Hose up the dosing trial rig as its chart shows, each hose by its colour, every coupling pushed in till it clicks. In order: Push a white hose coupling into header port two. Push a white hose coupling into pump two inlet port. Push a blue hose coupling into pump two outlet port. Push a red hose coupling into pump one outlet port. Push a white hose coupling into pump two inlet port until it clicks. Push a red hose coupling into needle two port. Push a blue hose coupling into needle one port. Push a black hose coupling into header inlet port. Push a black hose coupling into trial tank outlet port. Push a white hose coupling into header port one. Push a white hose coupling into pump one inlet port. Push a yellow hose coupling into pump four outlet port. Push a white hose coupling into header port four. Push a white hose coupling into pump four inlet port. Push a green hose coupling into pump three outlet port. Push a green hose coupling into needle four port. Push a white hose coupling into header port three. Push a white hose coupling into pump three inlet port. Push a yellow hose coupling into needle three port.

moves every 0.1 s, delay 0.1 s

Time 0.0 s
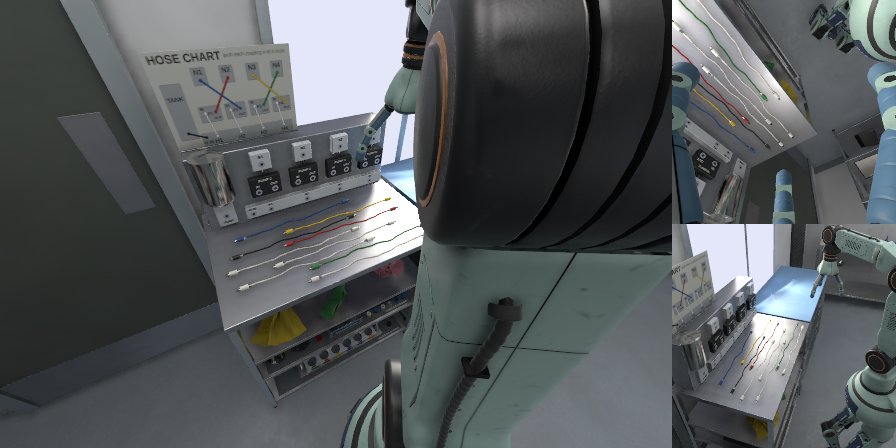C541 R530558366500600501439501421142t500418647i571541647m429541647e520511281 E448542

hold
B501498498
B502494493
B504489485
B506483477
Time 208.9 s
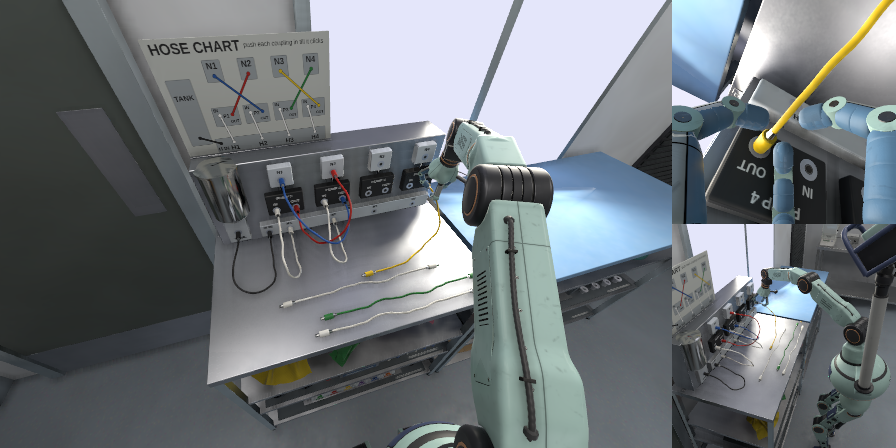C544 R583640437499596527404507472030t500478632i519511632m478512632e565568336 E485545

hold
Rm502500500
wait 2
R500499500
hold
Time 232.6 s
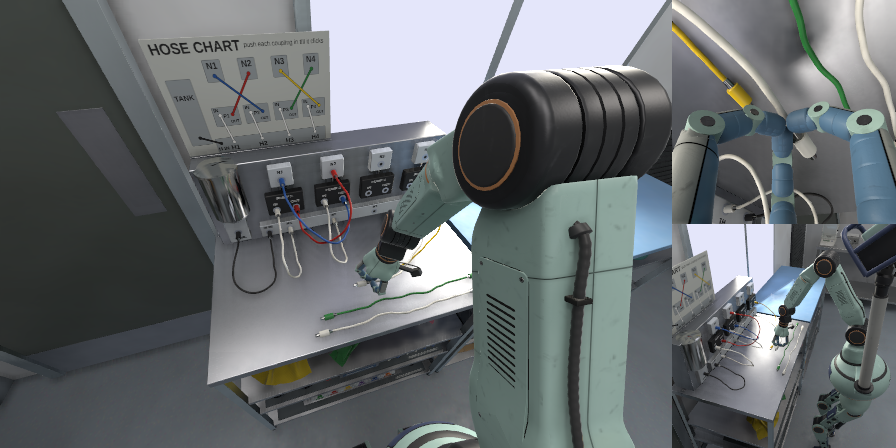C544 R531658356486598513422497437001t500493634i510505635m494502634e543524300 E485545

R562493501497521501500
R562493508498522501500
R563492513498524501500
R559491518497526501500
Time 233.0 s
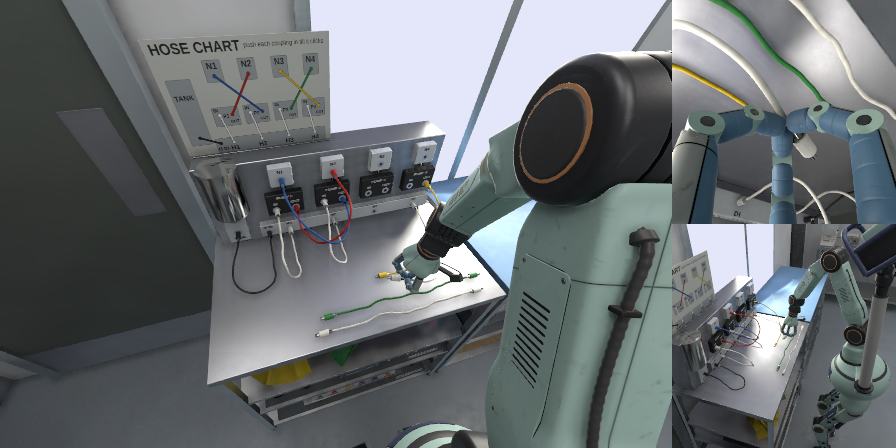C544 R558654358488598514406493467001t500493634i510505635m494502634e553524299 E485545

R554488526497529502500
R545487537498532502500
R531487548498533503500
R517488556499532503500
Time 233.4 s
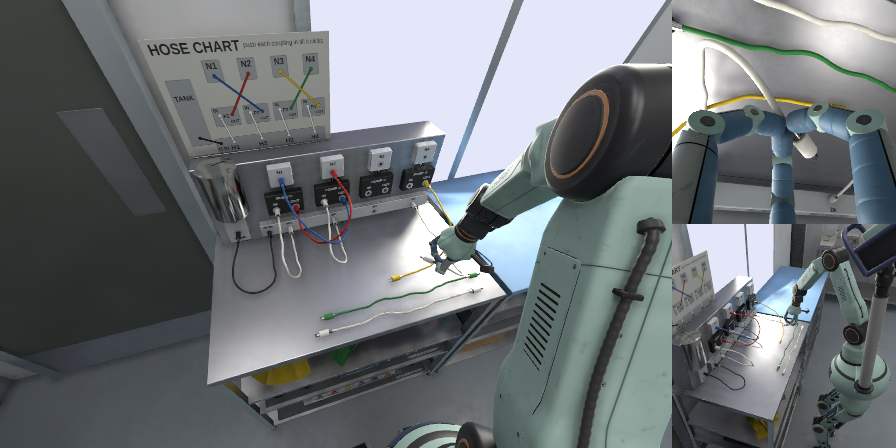C544 R577649374490598515402488513001t500493634i510505635m494502634e561528305 E485545

R504490560499529502500
R496491562500527502500
R491493561501524502500t500508495
R489494557501520502500
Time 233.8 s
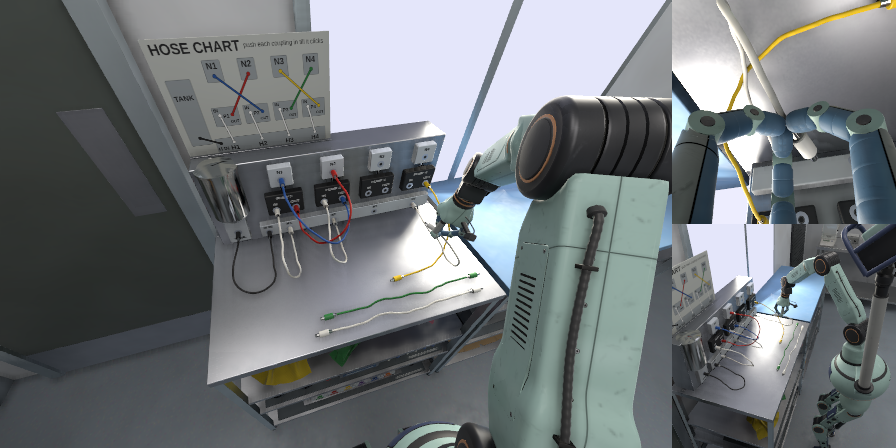C544 R578645397493598517413485547001t500493634i510505635m494502634e562539317 E485545

R488497552501516502500
R489499545502512502500
R490500537502508501500
R492501530501505501500
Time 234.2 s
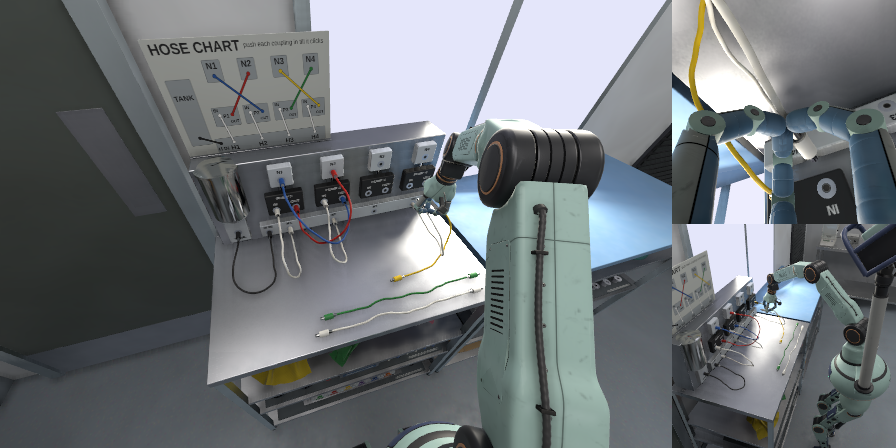C544 R572643420494598519426483566001t500493634i510505635m494502634e560552328 E485545

R493502522
R495502515501501500500
hold
hold
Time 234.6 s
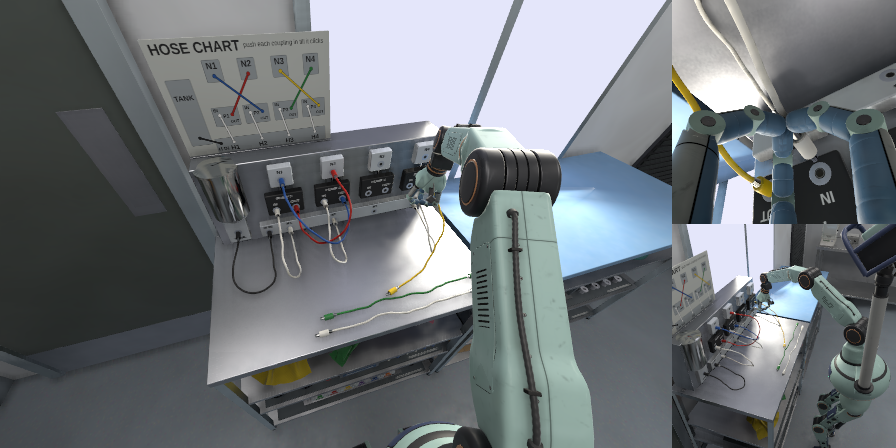C544 R570644427494598520428482567001t500493634i510505635m494502634e560559332 E485545

hold
hold
hold
R500498505
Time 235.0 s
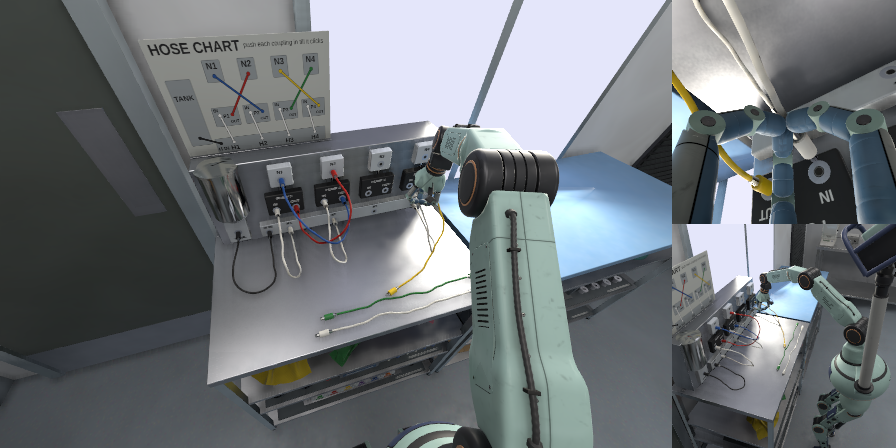C544 R570644427494598520428482567001t500493634i510505635m494502634e560558332 E485545

R500496509
R499497510
R499497509
R499499507
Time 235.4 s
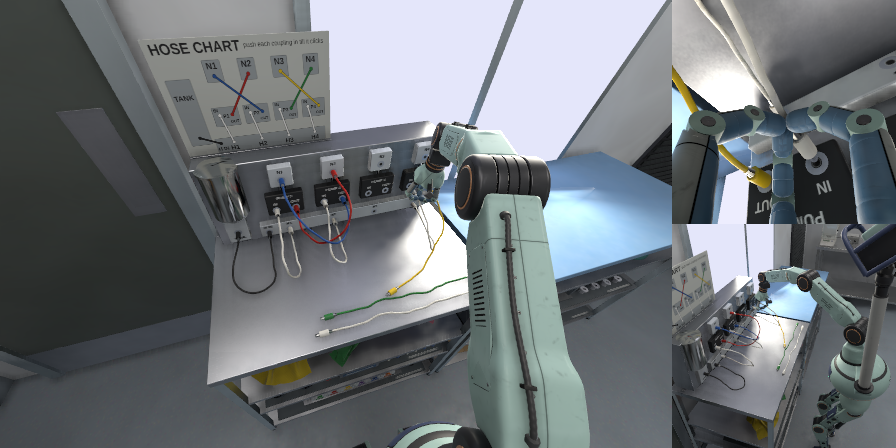C544 R570642431494598520428482567001t500493634i510505635m494502634e560563334 E485545

R500502506
R500503506
R500503506
R499500506t500507495m510496492
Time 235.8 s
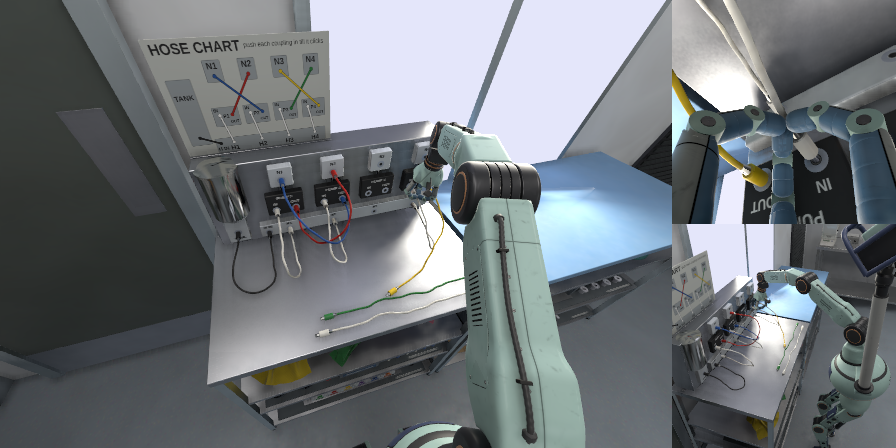C544 R570644433494598520428482567000t500493634i510505635m494502634e560567336 E485545

R498499505t500508494m511495491
R498499504
R498499504
Rm511496491
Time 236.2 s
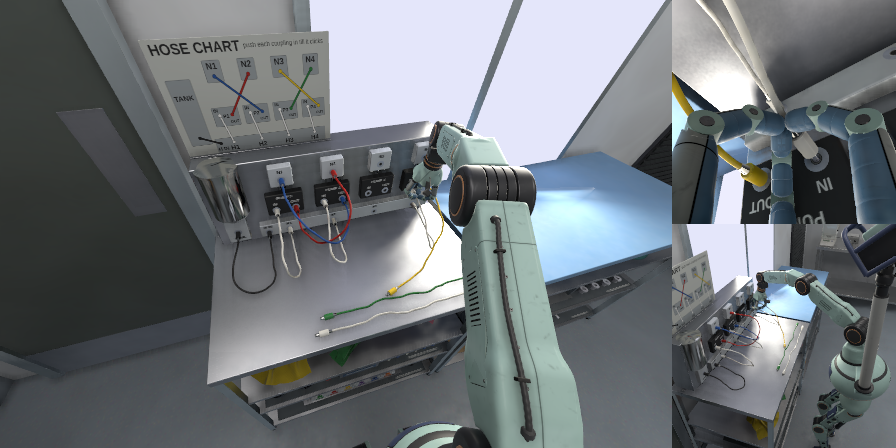C544 R570644434494598520428482567001t500492634i510504635m494501634e560568337 E485545

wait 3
R498498504501500500500
R498496505505500501500
R497494505509500503500
R496492504511500503500t500508495i489496492m509498493
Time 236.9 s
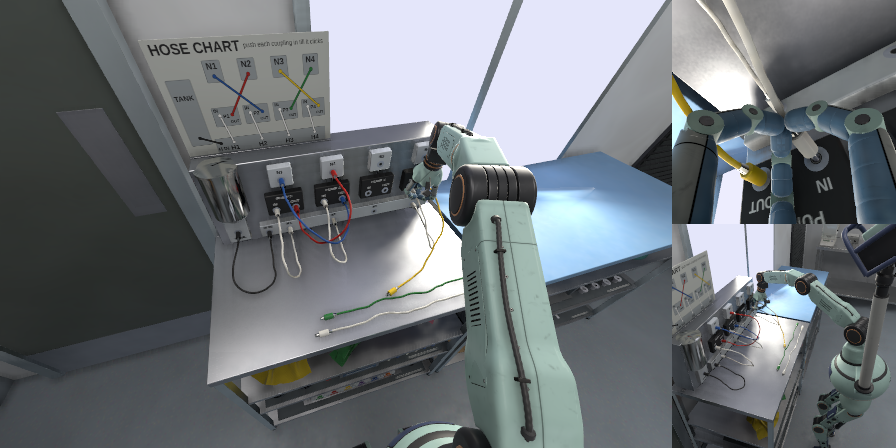C544 R569643434493597524428479566001t500491634i510503635m494500634e560564335 E485545

R496492505511500503500t500507496i491498494m508499495
R495494507513500504500
R495497509514500504500i489498493m508499494
R496499509511500503500t500508495i487500493m509498494
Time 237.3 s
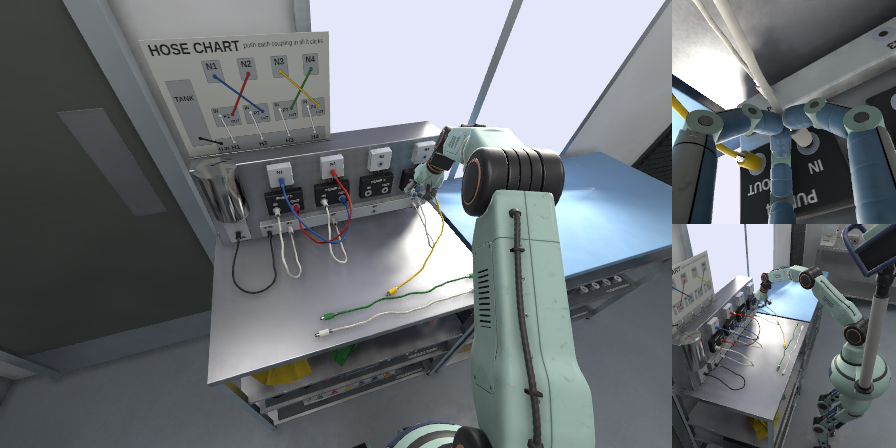C544 R568641436487590542430462561003t500491634i513498635m494501633e560555330 E485545

R495499511508500502500i485501492m510497493
R495499513505500501500t500509494
R495499515t500511494i484502492m510497493
R495497514
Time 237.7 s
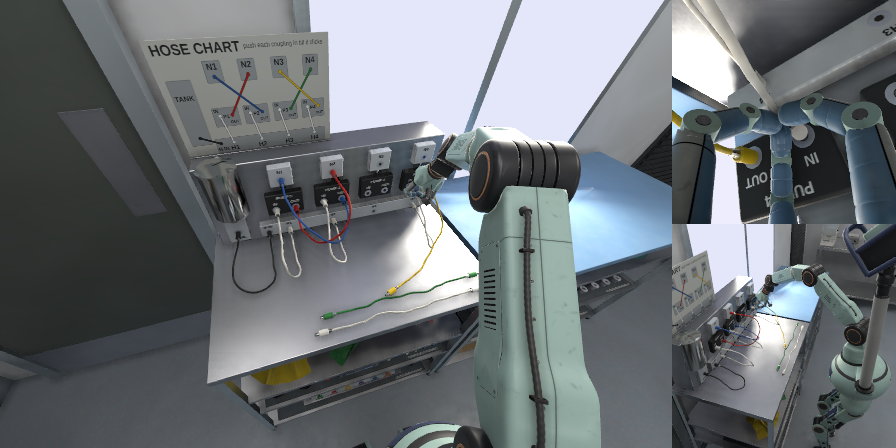C544 R568640437485587547431457558005t500489634i514495634m495500633e561554330 E485545

R494496512i483503492
R492499511
R492504508t500509495i486504494m505497495
R494506509t500508496i487505495m502497497
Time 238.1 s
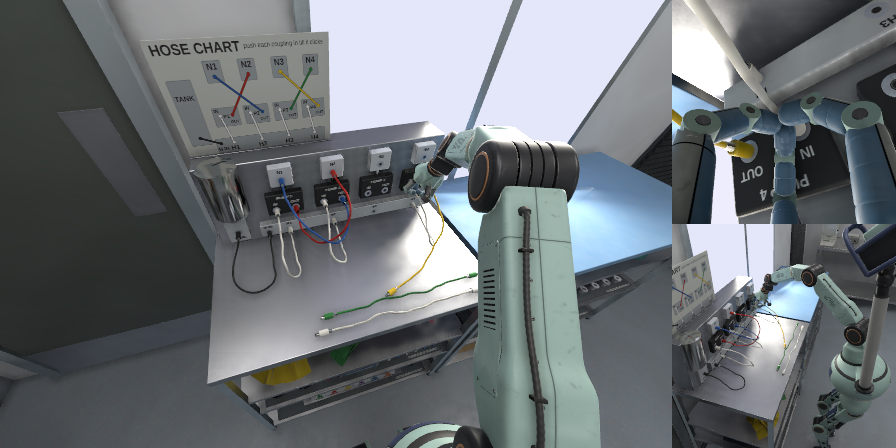C544 R567639438486587548431457558002t500489634i514496634m500502631e560553330 E485545

R497507509
R499505510
R500502510
R497501509t500509496i486504495m503497498
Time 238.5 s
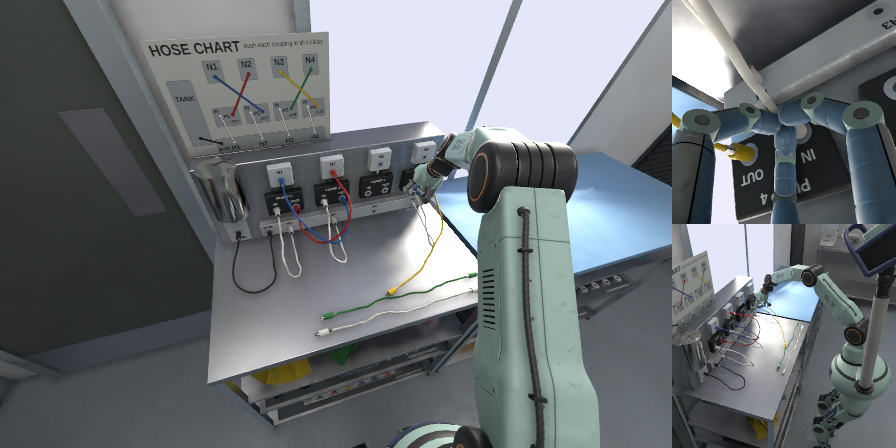C544 R568640438485587547431457558002t500489634i514496633m499502631e561554330 E485545

R495501509i485504494m503497497
R494501509t500510495m504496496
Ri484503493
hold
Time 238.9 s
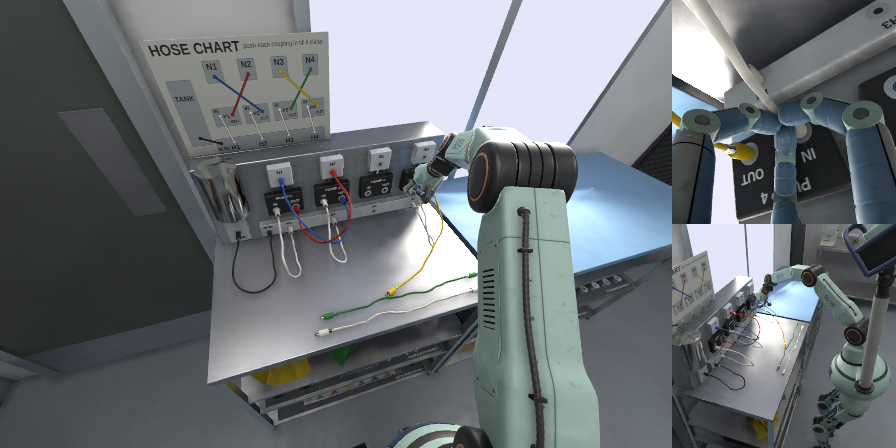C544 R567640438485587547431457558002t500489634i514496634m500502631e560554330 E485545

R496501509t500508496i487505495m502498498
R496501508i488503495m501498498
R497501506t500504498i492505497m497500500
R498501502500500500500t500495498i499509498m488505501
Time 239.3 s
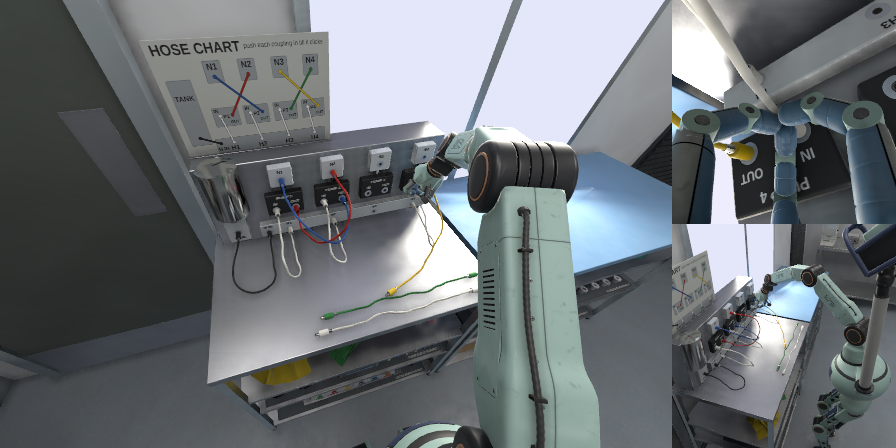C544 R567640438486587548431457558003t500489634i514496633m499502631e560553330 E485545

R499501498495500498500t500490499i505513499m483508501
R502501495490500497500t500489499i507513500m485508501
R505500491485500496500t500492500i506509501
R506499491482500495500t500497500m493505501
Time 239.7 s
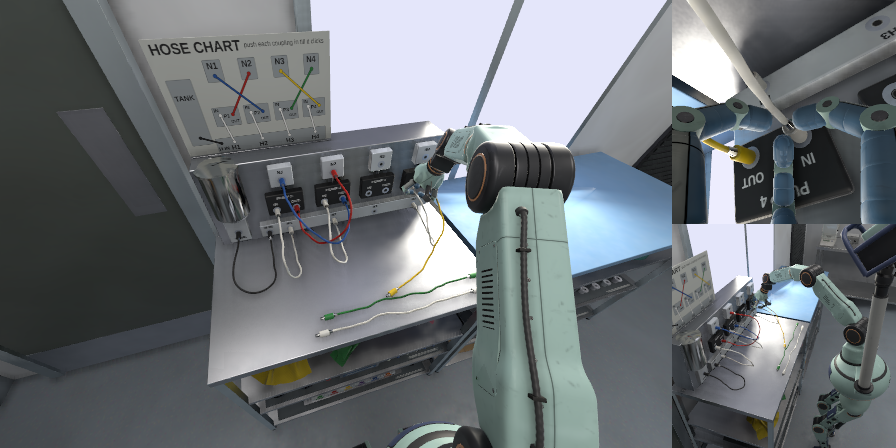C544 R569640434490594533429470564027t500478632i519510632m482510632e560556331 E485545

R504499494487500496500i500502500
Rm499501500
hold
R500500499
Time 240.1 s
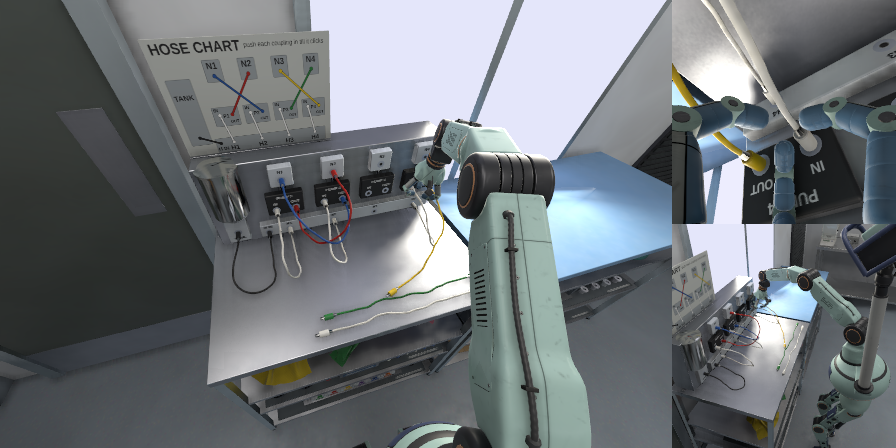C544 R569640433492596526428477566029t500477632i519511632m480512632e560561333 E485545

Rm500499500
hold
R501498498500501500500
R504492490499508500500m501500500
R507485480498515499500
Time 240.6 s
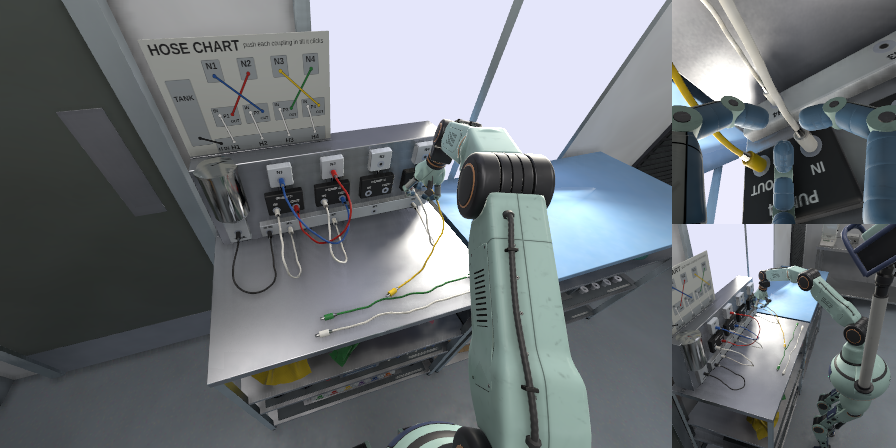C544 R570639431493597525432477569029t500478632i519511632m480511632e560558331 E485545

R512484465497521499500
R517487453496523499500
R521493446496524500500
R523500442496523500500
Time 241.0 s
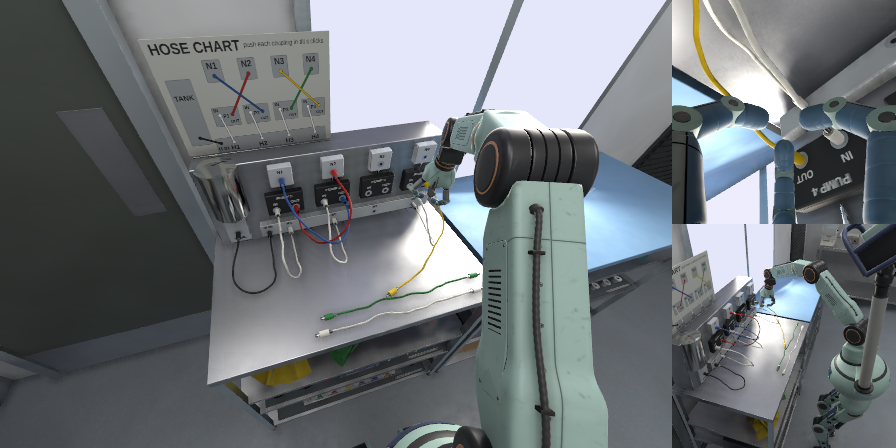C544 R577633412502597522458481589028t500478632i519511632m481511632e559541319 E485545

R525506440496523500500
R525509442496524501500
R526512444496527501500
R528515447496530501500
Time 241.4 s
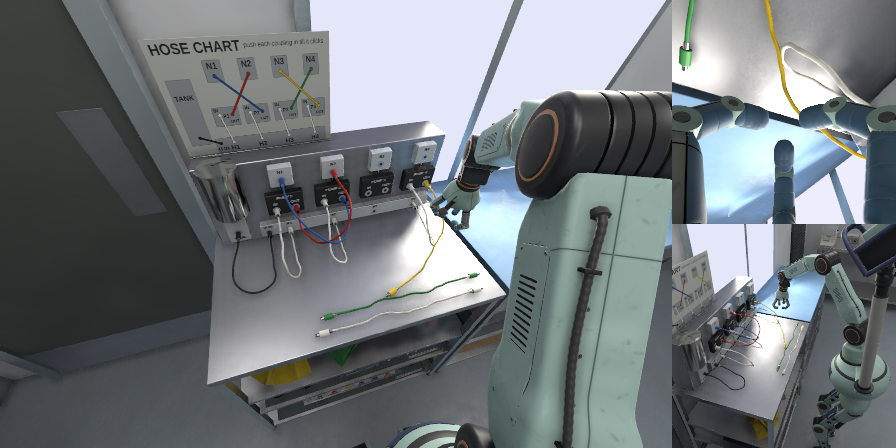C544 R587636390507598517488484598028t500478632i519511632m481511632e561530307 E485545

R527517454496532502500
R524517464496533502500
R521520475497533501500
R518524483498531501500
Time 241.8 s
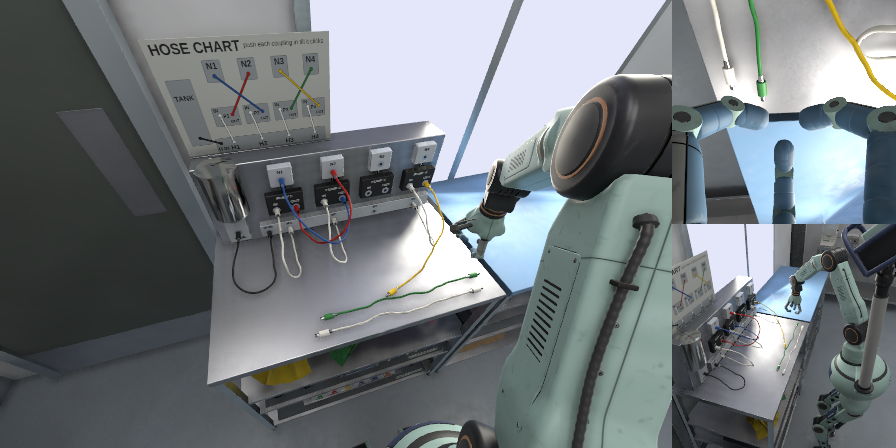C544 R598644372510599508536489593028t500478632i519511632m481511632e565529304 E485545

R513529492498526501500
R509533499499521501500
R504531503500513500500
R501526504500506500500
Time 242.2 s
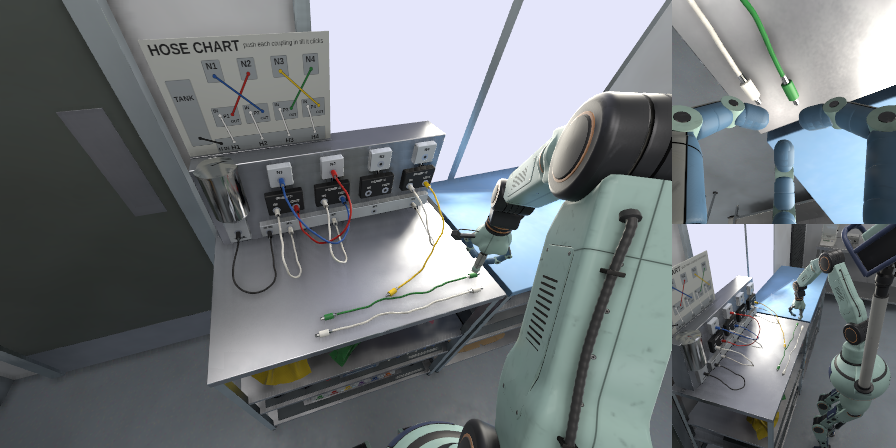C544 R604658369510599503568491573028t500478632i519511632m481511632e569536311 E485545

R500515503
hold
hold
hold
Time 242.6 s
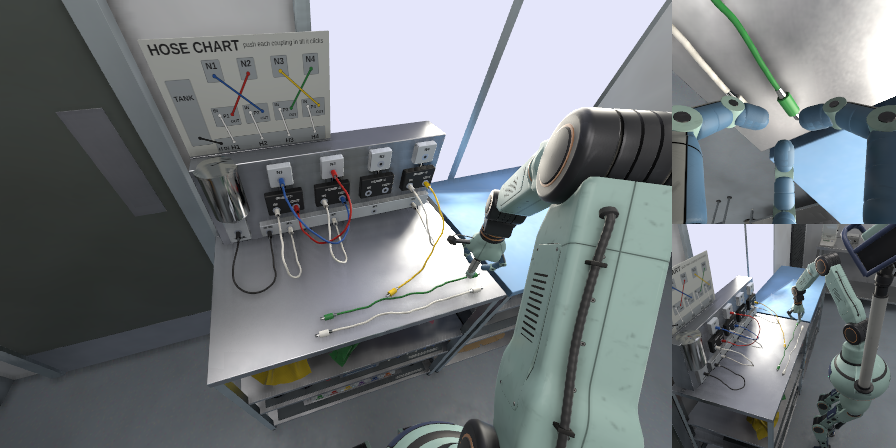C544 R604662370510599503569491572028t500478632i519511632m481511632e570538314 E485545

R495510498
R491521495500501500500
R492526494
R495526496
